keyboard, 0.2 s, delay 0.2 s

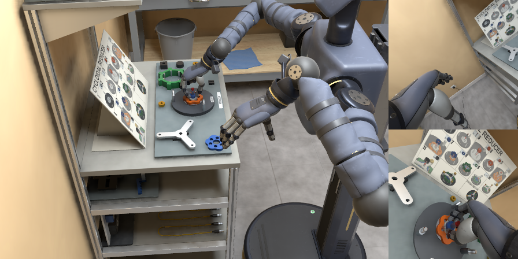R -28 989 1386, -1 100 1, -100 -1 4, 16, tips 15 30 124, 24 61 125, 6 61 125, -11 42 56, -22 42 51. L 120 717 814, 0 100 0, 100 0 3, 96, tips 15 12 123, 21 -106 124, 4 -106 125, -13 -107 122, -28 -104 102. Base. Camera 1053, -1 65 76, 100 2 0

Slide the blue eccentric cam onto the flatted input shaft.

R> x15 thumb -1 -9 3 index 1 3 1 middle 0 4 2
